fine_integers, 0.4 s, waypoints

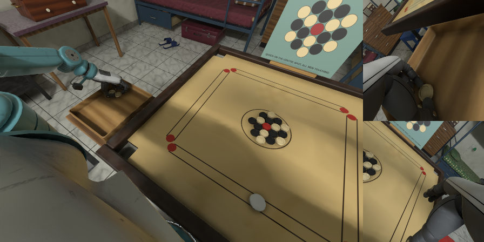R 526 -211 870, 0 0 -100, 100 0 0, 96, tips 15 -12 123, 21 106 124, 4 106 125. L 396 595 663, 0 0 -100, -93 36 0, 14, tips 18 -26 106, 17 -66 108, 6 -44 65. Camera 222 49 1142, 44 40 -81, 67 -74 0
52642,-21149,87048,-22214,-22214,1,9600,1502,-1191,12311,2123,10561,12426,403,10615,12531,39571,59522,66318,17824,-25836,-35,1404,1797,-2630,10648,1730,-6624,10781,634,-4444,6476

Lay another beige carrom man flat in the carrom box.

52643,-21158,87037,-22217,-22212,8,9600,1501,-1189,12311,2123,10560,12426,403,10614,12531,39570,59524,66018,17814,-25851,-39,1779,1825,-2341,10639,1727,-6929,10759,632,-4442,6446
